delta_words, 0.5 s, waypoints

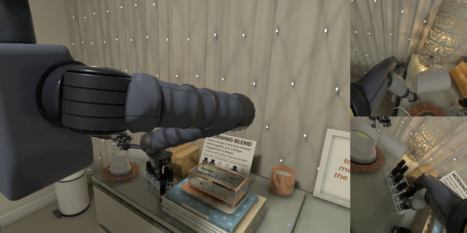R -66 474 789, 6 100 8, 18 -9 98, 6, tips 16 33 124, 16 63 125, 6 45 63, -11 43 56, -22 41 51. L -262 457 1050, 73 67 -14, -19 1 -98, 96, tips 15 12 123, 21 -106 124, 4 -106 125, -13 -104 122, -27 -101 104. Base. Camera 545, 0 28 96, 100 1 0

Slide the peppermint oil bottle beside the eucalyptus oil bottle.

R down 1 close 6t502516494i502485495m500500500r500500500l500500500 L right 0 close 1t501501500i503500500m502500500r502564445l506562459 B500500500
